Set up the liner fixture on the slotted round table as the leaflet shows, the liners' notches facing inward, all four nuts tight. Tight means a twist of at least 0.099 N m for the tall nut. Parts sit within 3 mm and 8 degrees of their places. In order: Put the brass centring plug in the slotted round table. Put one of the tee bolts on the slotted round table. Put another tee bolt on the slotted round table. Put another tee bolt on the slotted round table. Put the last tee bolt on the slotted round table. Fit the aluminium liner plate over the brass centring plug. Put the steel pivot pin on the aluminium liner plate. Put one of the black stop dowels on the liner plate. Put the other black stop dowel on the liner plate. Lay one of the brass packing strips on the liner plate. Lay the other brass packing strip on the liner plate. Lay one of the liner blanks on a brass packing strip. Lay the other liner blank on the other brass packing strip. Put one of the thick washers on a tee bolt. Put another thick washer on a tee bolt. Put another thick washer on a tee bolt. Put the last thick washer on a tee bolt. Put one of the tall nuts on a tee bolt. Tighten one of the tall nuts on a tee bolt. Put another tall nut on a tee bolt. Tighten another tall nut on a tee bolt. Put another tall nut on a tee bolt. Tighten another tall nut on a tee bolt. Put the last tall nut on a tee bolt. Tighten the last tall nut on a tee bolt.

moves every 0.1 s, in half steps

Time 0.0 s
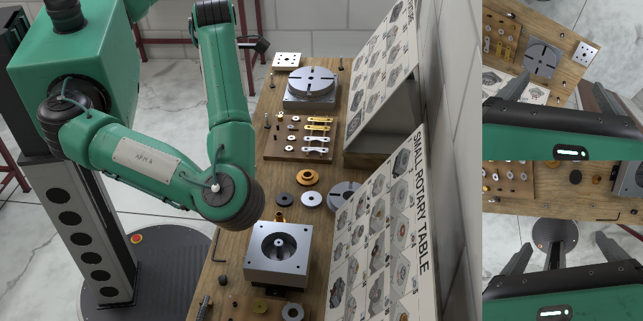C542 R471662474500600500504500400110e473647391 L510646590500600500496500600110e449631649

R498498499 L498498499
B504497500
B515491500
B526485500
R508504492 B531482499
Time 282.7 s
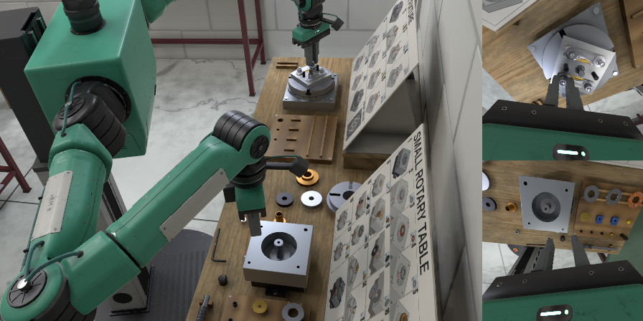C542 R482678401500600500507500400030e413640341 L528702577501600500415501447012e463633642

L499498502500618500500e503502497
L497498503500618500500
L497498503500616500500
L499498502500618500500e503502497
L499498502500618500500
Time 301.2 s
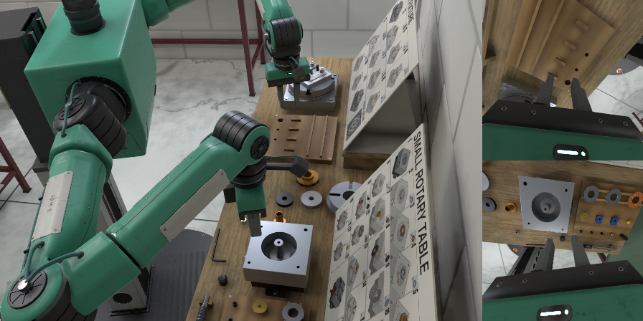C542 R482678400500600500507500400030e413640341 L507701525500600500401500489030e487628612

L450516403500456500500
L450516404498456499500
L451514405498456499500
L454512404498456499500
L453514402500456500500e520510391
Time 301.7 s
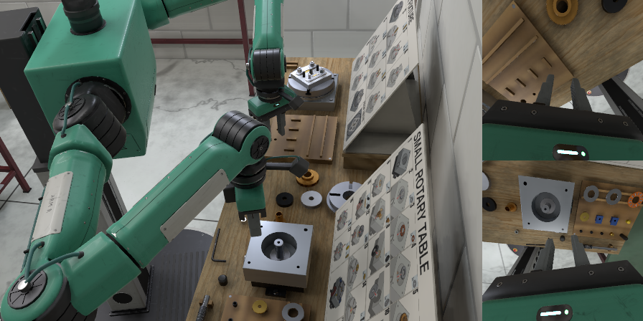C542 R482678401500600500507500400030e413640341 L494706496500600501415501447030e497630586

L450516403500458500500e514508395
L451516405498458499500e507512397
L456516405498456499500e501516396
L457516403498456499500
L455516402498456499500
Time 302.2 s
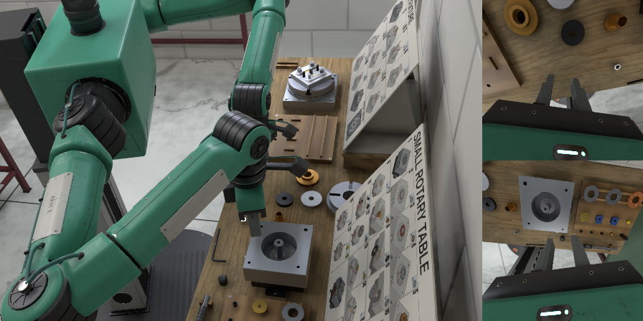C542 R482678400500600500507500400030e413640341 L484710471500600501439501421030e499633557

L455514402498460499500
L456514405498466499500
L462520421500476500500
L469526441500486500500
L480526470498494499500
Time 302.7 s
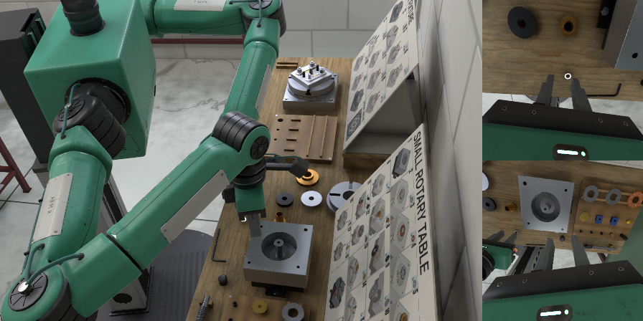C542 R482678400500600500507500400030e413640341 L473716445500600501467501406030e494639533

L489522491
hold
L498502504
hold
hold
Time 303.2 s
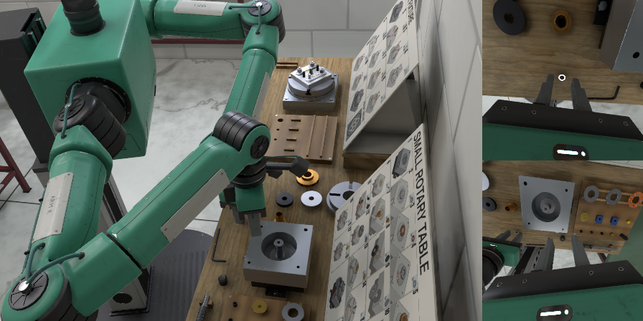C542 R482678401500600500507500400030e413640341 L472720444500600500468500405030e493641531

L499510502500504500500
L501522503498506499500
L499522502
L497516501500502500500
hold
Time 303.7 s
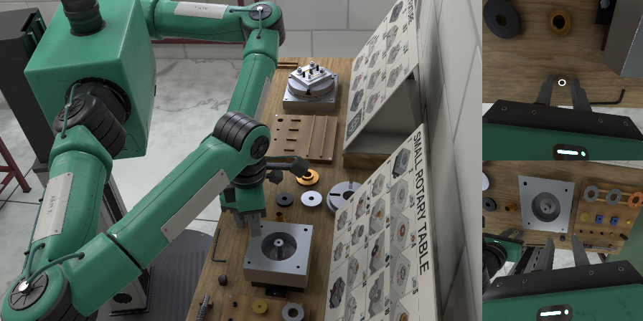C542 R482678401500600500507500400030e413640341 L472724444500600500465500406030e493643531

hold
hold
L498498504500500500470
hold
hold
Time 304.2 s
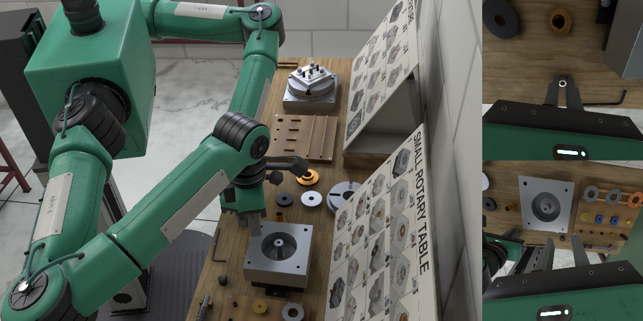C542 R482678401500600500507500400030e413640341 L472724444500600500464500407012e493643531

hold
hold
L497498501
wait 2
L498484504
L499466508498498499500
L509450524498492499500
L522444544500484500500
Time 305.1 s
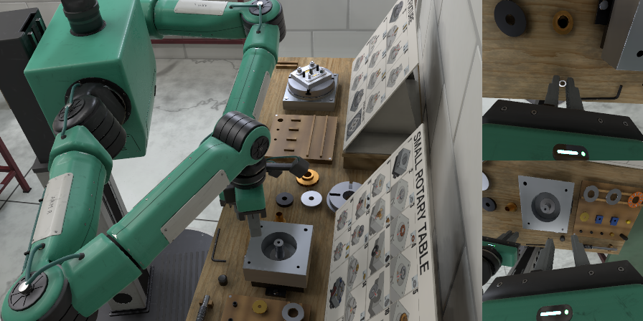C542 R482678400500600500507500400030e413640341 L473718446501600500467500406012e494640534

L533450571501468503500
L539460591502454501500
L541472598500448500500
L543480599500446500500
L545482598500446500500
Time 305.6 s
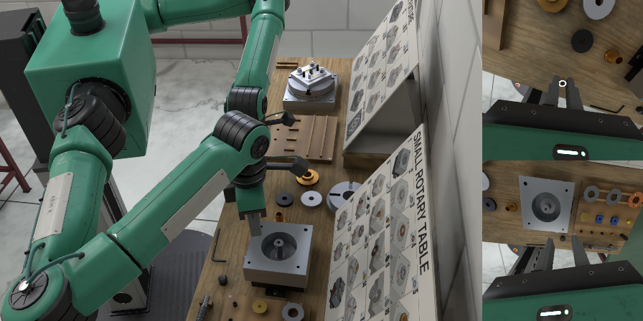C542 R482678401500600500507500400030e413640341 L483709469500600499506499400012e499632558

L547480598502446501500
L547480598502446501500
L548482601502446501500e490480600
L547482598500446500500e484480598
L546482596500444500500e480482594
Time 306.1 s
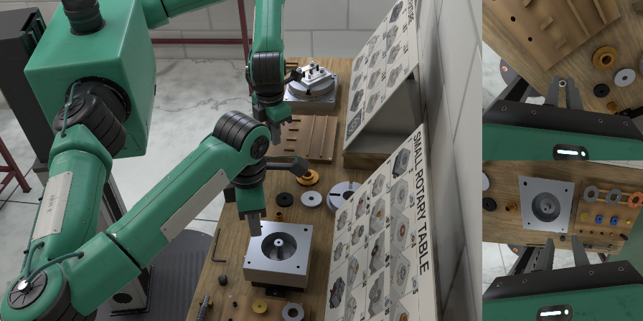C542 R482678401500600500507500400030e413640341 L496704495500600499554500416012e496627586

L543482597502444501500
L539484597502446501500
L538484599501446498500
L541484598501446498500
L543480599500446500500
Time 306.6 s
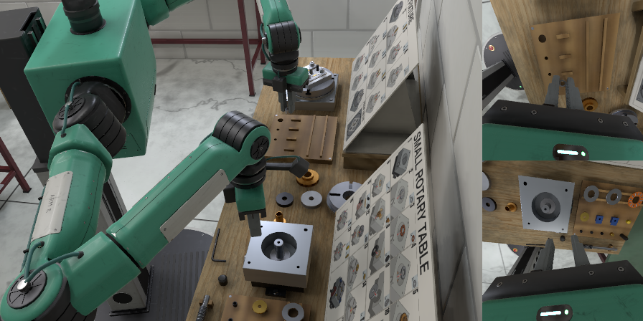C542 R482678401500600500507500400030e413640341 L507700521500600500589499454012e487624610

L545478598500446500500
L545478598502446501500
L546480596502446501500e460492557
L545482593500450500500e462492549
L542482590500456500500e463496545
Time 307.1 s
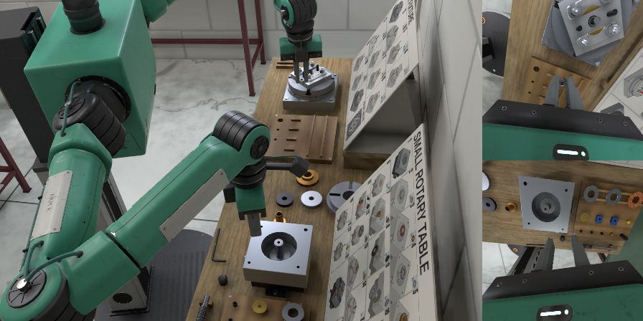C542 R482678401500600500507500400030e413640341 L519695547500600500600500502012e475623628

L535492580501468498500e469502537
L529504565501482498500
L516514539
L506516518
hold
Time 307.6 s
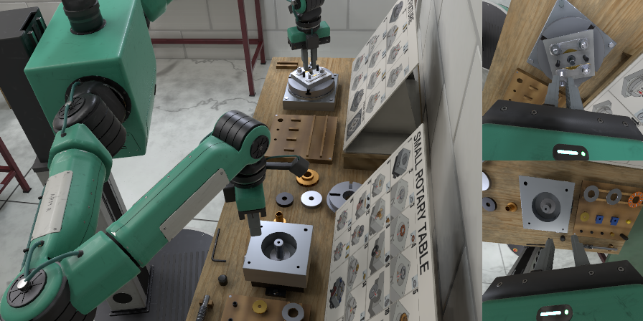C542 R482678401500600500507500400030e413640341 L525696561500600500598500518012e469624635

L497502501
L496498500500500500500
hold
L497500501
L497504501
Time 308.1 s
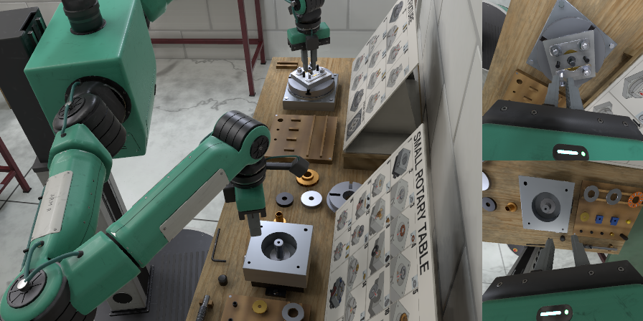C542 R482678401500600500507500400030e413640341 L525697561500600500598500518012e469624635

L496508500
L496510500
L497510501
L497508501
L498508499
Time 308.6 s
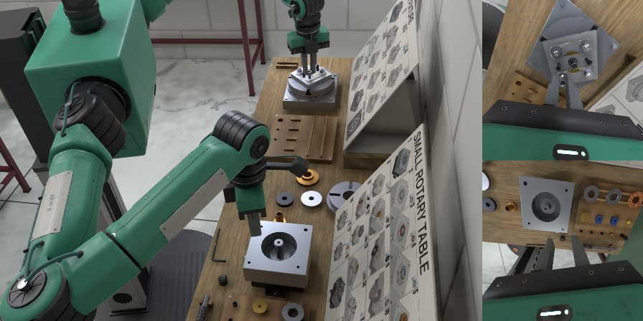C542 R482678401500600500507500400030e413640341 L524700561500600500598500518012e470626635

L497508501
L497508501
L497506501
hold
hold
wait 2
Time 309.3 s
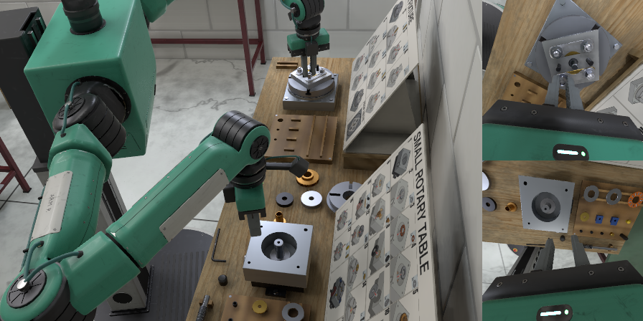C542 R482678401500600500507500400030e413640341 L524701561500600500598500518012e470626634

L497502501500546500500
L499502502500592500500
L497502501500612500500e503506497
L497502501500614500500
L497502503500614500500
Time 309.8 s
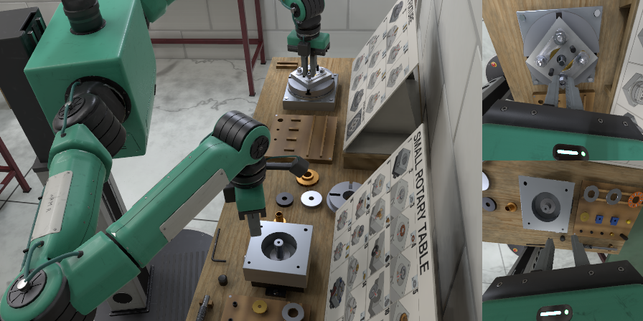C542 R482678401500600500507500400030e413640341 L524701561500600500590500456012e470628635

L497502503500614500500e503508499
L497502503500616500500
L496502500500616500500
L496502500500614500500e504506495
L495502502500614500500
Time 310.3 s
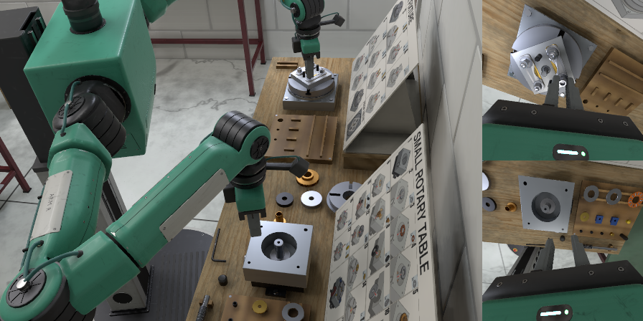C542 R482678401500600500507500400030e413640341 L525701561501600500495500400012e470629635

L495502502499614502500
L497502503501614503500
L497502503502614501500e503502497
L497502503500614500500
L496502505500614500500
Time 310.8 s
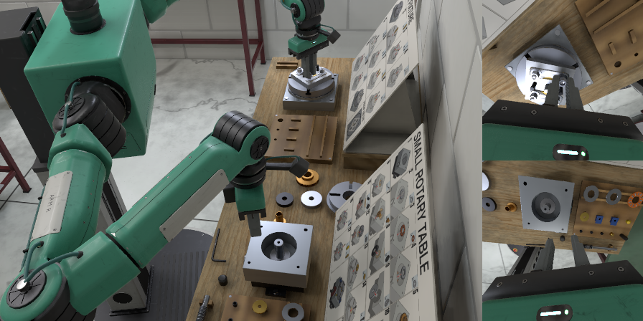C542 R482678400500600500507500400030e413640341 L524701561500600500411500454012e470630635

L498502506500614500500
L498504504502614501500e503502497
L498504504502614501500
L498502504502614501500
L498502504500614500500
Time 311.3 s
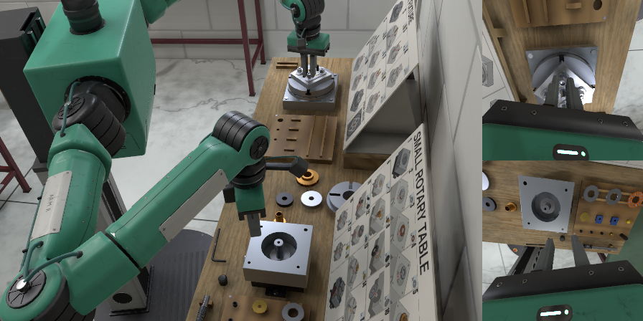C542 R482678400500600500507500400030e413640341 L524701561500600500416500554012e470632635

L498502504500614500500e500500500
L498502504500614500500
L498504504500614500500
L497504503500614500500
L497504503501614498500e504504495
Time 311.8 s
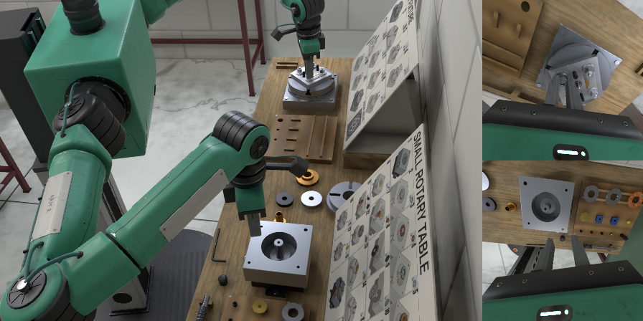C542 R482678401500600500507500400030e413640341 L524701561500600500494500600012e470633636

L497504501501606498500
L497504501500568500500
hold
hold
hold
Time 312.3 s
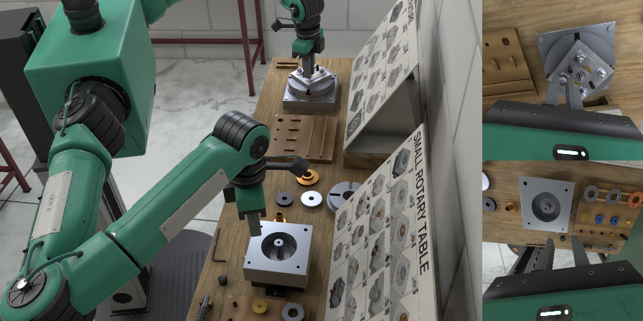C542 R482678401500600500507500400030e413640341 L524702561500600500553500585012e470633636

L499496502500500500514
L499490502500494500508
L500490500500452500500
L500496500500408500500e505492493
L497498501500386500500
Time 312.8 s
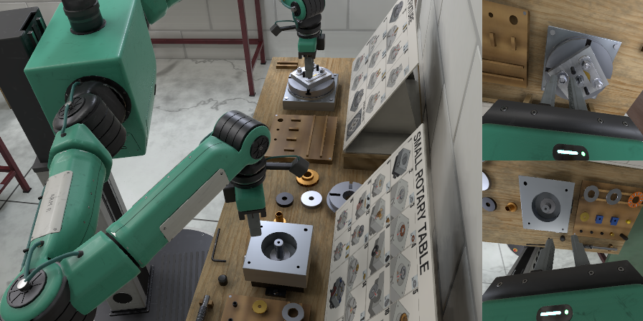C542 R482678401500600500507500400030e413640341 L525701561500600500511500599020e470632635

L497498501500384500500
L497498501500382500500e501494498
L497498501500382500500
L497498501500382500500
L497498503500382500500
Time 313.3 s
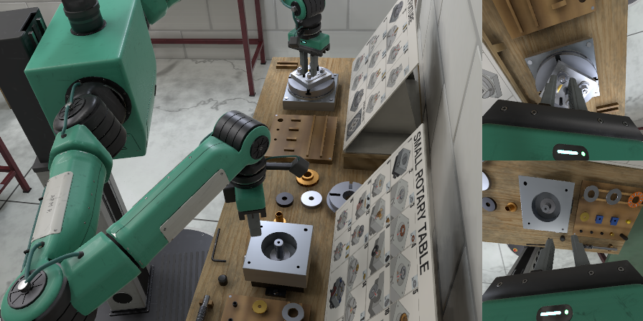C542 R482678401500600500507500400030e413640341 L524700561499600500417499555020e470631635

L498498504500384500500e500494500
L499498502501382498500
L498500499501382498500
L497500501500382500500e500496500
L499498502498382499500
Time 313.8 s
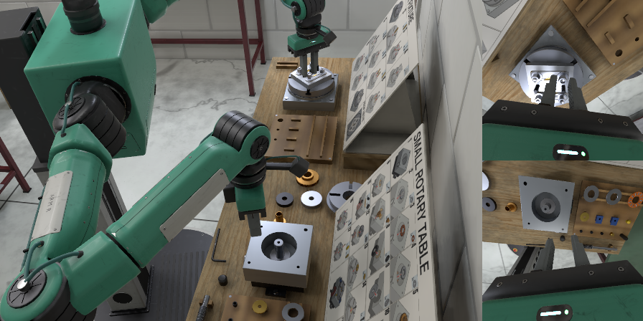C542 R482678401500600500507500400030e413640341 L524700561499600500413500452020e470630635

L499498502500384500500
L497498501500382500500e502490496
L499498502501382498500
L497498501501382498500
L497498501500382500500
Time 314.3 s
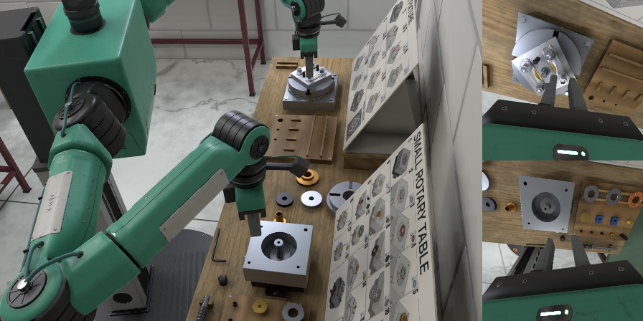C542 R482678401500600500507500400030e413640341 L524700561500600500502500400020e470628635

L497498501500382500500e501492498
L497500501500382500500
L497498501500384500500
L497498503500382500500e501492498
L497498503500382500500
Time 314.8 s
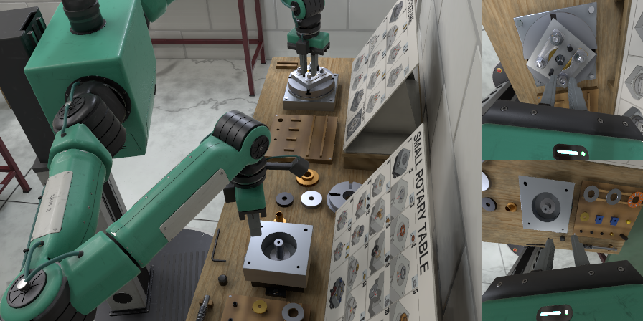C542 R482678401500600500507500400030e413640341 L524700561500600500590500457020e470626635

L497498501500392500500
L497502501500432500500
L499504502500474500480
L497504501
L497502501
hold
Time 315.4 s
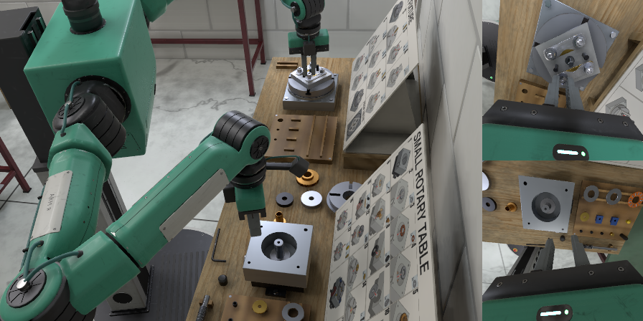C542 R482678401500600500507500400030e413640341 L524701561500600500600500497012e470626634

hold
hold
L497502501500550500500e501498498
L499502502500598500500
L499502502500618500500
L498502499500620500500
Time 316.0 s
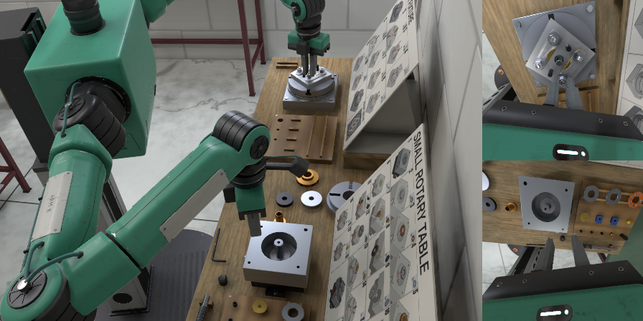C542 R482678401500600500507500400030e413640341 L525701561500600500577500436012e470627634

L497504501498622499500e503508499
L497504501498620499500
L497504501500620500500
L497504501500620500500
L497504501500620500500e503506497
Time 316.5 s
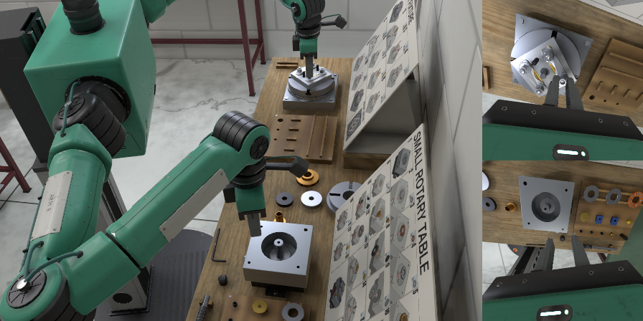C542 R482678401500600500507500400030e413640341 L525701561500600500478500402012e470629635

L497504503500620500500
L497504503500620500500
L497504503500620500500e499508502
L498504504500620500500
L498504504500620500500
